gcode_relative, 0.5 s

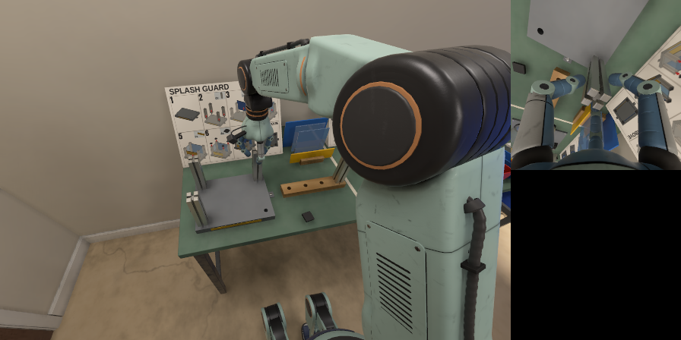R 505 94 141, 0 -1 -100, 100 0 0, 41, tips 0 -26 146, 26 15 146, -25 14 147. Base. Head -12 48. Camera 61 194 574, 65 -14 -74, -21 -98 0

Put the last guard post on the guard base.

G91 G1 X0.5 Y-0.1 Z4.0 A0.0 B0.0 C0.0 S54.9
M100 (thumb) 0.0 0.4 1.0
M100 (index) -2.6 -1.0 1.0
M100 (middle) 0.0 -0.5 0.9
